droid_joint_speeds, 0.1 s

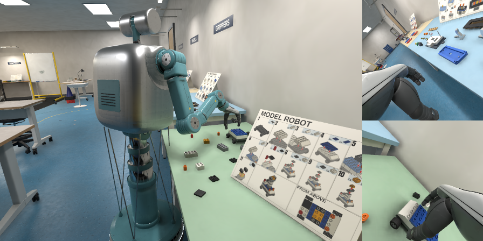R joints -4 17 9 123 -6 -80 36, 405 -394 84, 7 -5 -100, 79 -61 8, 45, tips 15 4 125, 15 84 125, 6 43 74. L joints 25 57 -22 135 27 -108 78, 410 350 209, 0 1 -100, -78 -63 -1, 75, tips 15 -2 124, 23 -92 125, 6 -92 125. Torso joints 330. Base. Camera -719 -876 458, 76 59 -27, 60 -80 -4

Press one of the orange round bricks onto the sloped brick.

[0.09, -0.02, -0.24, 0.02, 0.03, -0.12, -0.14, 0.68, 0.000, 0.019, 0.008, 0.000, -0.043, -0.001, 0.000, 0.000, 0.000, 0.00, 0.00, 0.00, 0.00, 0.00, 0.00, 0.00, 0.22, 0.000, 0.000, 0.000, 0.000, 0.000, 0.000, 0.000, 0.000, 0.000, 0.000, 0.000, 0.000, 0.00]
